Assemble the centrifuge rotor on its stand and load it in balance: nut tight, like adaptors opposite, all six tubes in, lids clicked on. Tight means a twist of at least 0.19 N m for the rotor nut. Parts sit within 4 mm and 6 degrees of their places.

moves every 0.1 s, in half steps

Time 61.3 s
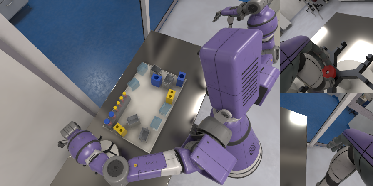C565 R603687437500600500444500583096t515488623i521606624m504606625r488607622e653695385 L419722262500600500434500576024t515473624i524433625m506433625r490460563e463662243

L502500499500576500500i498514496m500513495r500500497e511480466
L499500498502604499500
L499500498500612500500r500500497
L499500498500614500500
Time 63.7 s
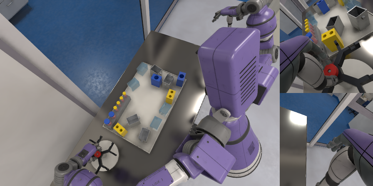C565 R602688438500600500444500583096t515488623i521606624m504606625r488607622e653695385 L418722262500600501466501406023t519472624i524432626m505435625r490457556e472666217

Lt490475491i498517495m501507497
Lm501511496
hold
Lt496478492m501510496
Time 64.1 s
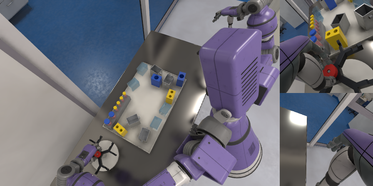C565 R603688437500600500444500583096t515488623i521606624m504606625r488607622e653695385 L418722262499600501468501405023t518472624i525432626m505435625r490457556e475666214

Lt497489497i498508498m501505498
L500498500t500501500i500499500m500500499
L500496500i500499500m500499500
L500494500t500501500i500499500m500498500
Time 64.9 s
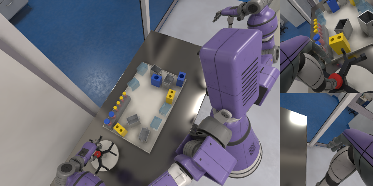C565 R603687437500600500444500583096t515488623i521606624m504606625r488607622e653695385 L422715265499600501471500404040t517480624i525424626m505427625r490458558e476665212

L563492565500476500500t498516500i499486499m501484500r500503507
L576508580500466500500i499491500m501489500r500501506
L583516590500460500500t499506500
L582518593499458498500
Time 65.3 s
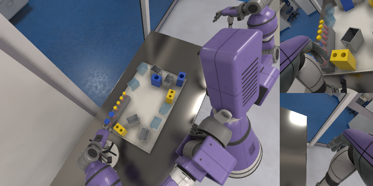C565 R603687437500600500444500583096t515488623i521606624m504606625r488607622e653695385 L438716282499600499496499400065t515493624i524413626m506413625r490460565e482668204

L582520593501456498500r500500501
L583522588502456499500
L587524589502458499500
L584524588502464499500e464484540
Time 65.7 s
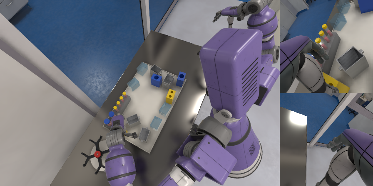C565 R603687437500600500444500583096t515488623i521606624m504606625r488607622e653695385 L456721301500600498527499404065t515494624i524413626m506413625r490460566e481668206

L568530574502474499500e460480547
L547536553502482499500e467486543
L524530526502490499500e481496527
L509512510
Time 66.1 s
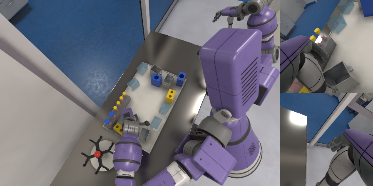C565 R603688437500600500444500583096t515488623i521606624m504606625r488607622e653695385 L464727311500600499537499407065t515494624i524413626m506413625r490460566e474665214

hold
L500502500
hold
hold
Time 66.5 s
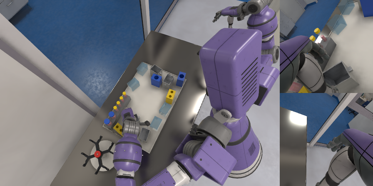C565 R603687437500600500444500583096t515488623i521606624m504606625r488607622e653695385 L465727311500600500537500407065t515494624i524413626m506413625r490460566e474665214

L498514501
L497536503
L497548503500498500500
L499548502
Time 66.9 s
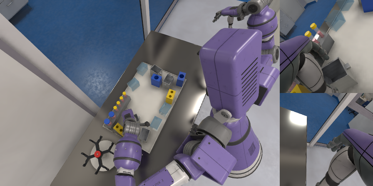C565 R603687437500600500444500583096t515488623i521606624m504606625r488607622e653695385 L464735311500600499538499408065t515494624i524413626m506413625r490460566e473667216

L500532500
L502514499
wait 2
Lt500499500i500499500m500501500
Lt500495500i500504500m500505500
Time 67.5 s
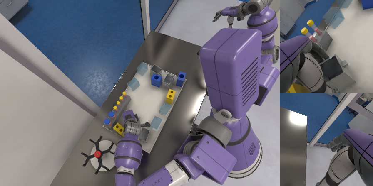C565 R603687437500600500444500583096t515488623i521606624m504606625r488607622e653695385 L464738311500600499538500408065t515494624i524413626m506413625r490460566e472668217

Li500504500
Lt500495500m500505500
Lt500496500i500504500m500505500
Lt500496500i500504500m500505500
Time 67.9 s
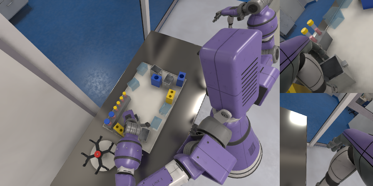C565 R603687437500600500444500583096t515488623i521606624m504606625r488607622e653695385 L464738311500600499538500408054t515488624i524417626m506420625r490460566e472668217

Lt500496500i500505500m500505500
Lt500496500i500505500m500499500
Lt500496500i500505500
Lt500501500i500502500m500499500
Lt500490499i499506499m500507499r500499499
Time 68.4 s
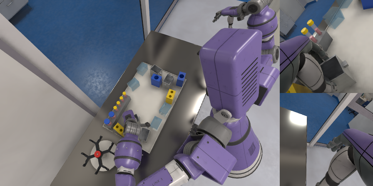C565 R603687437500600500444500583096t515488623i521606624m504606625r488607622e653695385 L464738311500600500538500408048t515485625i524422626m506421625r490460566e472668217

Lt501479496i499511498m500512497r500500497
Lt502471493i499515497m500515496
Lm500513496r500500497
L499482498t502471492i499516497m499515496r500500497
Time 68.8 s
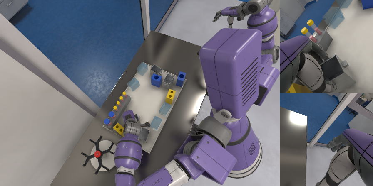C565 R603687437500600500444500583096t515488623i521606624m504606625r488607622e653695385 L464738311500600499538499408044t515483624i524423625m507423625r490460562e472668217

L499456496
L495422491500498500500i498516497r500500497
L491394484500496500500
L489386476500494500500r500499497
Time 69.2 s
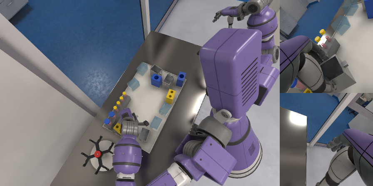C565 R603687437500600500444500583096t515488623i521606624m504606625r488607622e653695385 L463720309500600500540500408044t515483624i524424625m506424625r490460559e476666212

L486400469499492498500
L472424448499484498500
L456446423500474500500t502471493m500514496r500499499
L448466403500466500500
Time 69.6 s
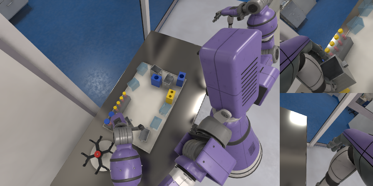C565 R603688437500600500444500583096t515488623i521606624m504606625r488607622e653695385 L456705296500600500553500415044t515483624i524424625m506424625r490458557e483667204

L445476393500460500500
L444486389498458501500r500499499e556544458
L445494391498458501500e550542466
L445500393498458501500e545534474
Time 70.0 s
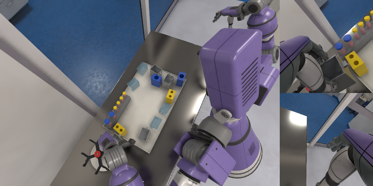C565 R603687437500600500444500583096t515488623i521606624m504606625r488607622e653695385 L444703272500600500576500436044t515483624i524424625m506424625r490457556e495676194

L447504393498460499500e541528477
L456506407498470499500e533524484
L466504427498480501500
L479504458499490502500
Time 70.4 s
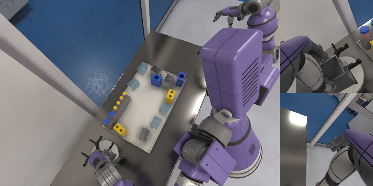C565 R603687437500600500444500583096t515488623i521606624m504606625r488607622e653695385 L435704254501600500587499452044t515483624i524424625m506424625r490457556e502681190

L490502482
hold
hold
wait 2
L500500500502498499500
